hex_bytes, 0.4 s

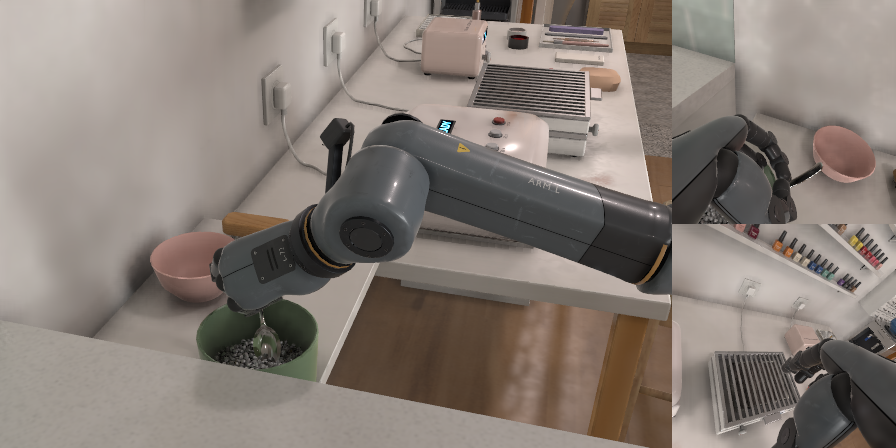R 475 185 1188, 0 100 0, -48 0 88, 96, tips 17 -13 122, 29 106 124, 6 107 125, -18 107 121. L -79 424 647, -4 72 70, 95 -18 24, 0, tips 19 -41 106, 24 -53 108, 6 -45 65, -13 -42 58. Camera 516, 0 49 87, 100 0 0

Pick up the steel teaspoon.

80080080080080080000080080080080080080080080080080080080081D80E8A27F781A7FCFEB7EE8308127FC7DB7FE80080D81B7FF80D81B
